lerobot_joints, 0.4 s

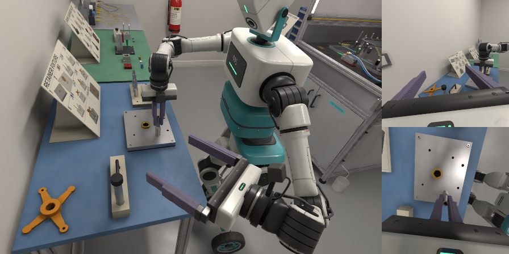R joints 79 9 -78 93 -101 101 162, 418 19 104, 0 0 -100, -99 -15 0, 15. L joints -12 47 61 106 -57 81 -44, 396 435 344, 73 -68 -7, -68 -73 2, 128. Torso joints 360. Base. Camera 446 761 709, -17 -75 -64, -99 13 11
{"right_j1.pos": 78.9, "right_j2.pos": 9.1, "right_j3.pos": -77.6, "right_j4.pos": 92.5, "right_j5.pos": -100.6, "right_j6.pos": 100.8, "right_j7.pos": 162.3, "right_grip.pos": 12, "left_j1.pos": -12.5, "left_j2.pos": 47.2, "left_j3.pos": 60.6, "left_j4.pos": 105.5, "left_j5.pos": -57.3, "left_j6.pos": 80.6, "left_j7.pos": -44.4, "left_grip.pos": 100, "t1.pos": 360.4, "forward.pos": 0.0, "left.pos": 0.0, "turn_left.pos": 0.0}

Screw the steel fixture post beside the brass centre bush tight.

{"right_j1.pos": 80.8, "right_j2.pos": 9.6, "right_j3.pos": -80.4, "right_j4.pos": 93.0, "right_j5.pos": -99.0, "right_j6.pos": 98.2, "right_j7.pos": 114.8, "right_grip.pos": 24, "left_j1.pos": -12.5, "left_j2.pos": 47.2, "left_j3.pos": 60.6, "left_j4.pos": 105.5, "left_j5.pos": -57.3, "left_j6.pos": 80.6, "left_j7.pos": -44.4, "left_grip.pos": 100, "t1.pos": 360.2, "forward.pos": 0.1, "left.pos": 0.0, "turn_left.pos": 0.0}
